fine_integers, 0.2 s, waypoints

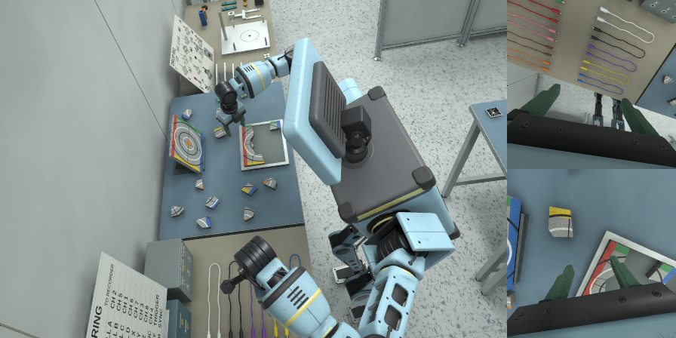R 416 -523 927, 0 0 -100, -88 -48 0, 66. L 418 271 1172, -1 0 -100, 0 -100 0, 110. Base. Camera 372 616 2158, 1 -59 -80, -97 19 -15
41563,-52253,92719,-26994,16058,-34,6615,41844,27105,117220,31414,-1,-100,11000,0,0,0

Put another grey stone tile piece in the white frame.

44242,-53730,92758,-29726,10109,-24,6615,41829,27110,117226,31411,-1,-102,11000,-2,2,0
